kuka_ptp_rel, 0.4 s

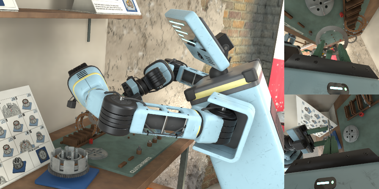R joints 126 20 -88 118 -131 63 -48, 498 84 204, 63 55 -55, -6 -67 -74, 1. L joints 126 45 -88 92 -51 71 93, 530 126 192, -7 -66 -75, 77 -51 38, 44. Torso joints 404. Base. Camera -59 1377 602, 31 -92 -24, -94 -34 9

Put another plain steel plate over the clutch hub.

R: GRIP(0.0)
L: PTP_REL {A1 -0.55, A2 -0.38, A3 -0.23, A4 0.65, A5 -0.58, A6 -1.11, A7 0.45}
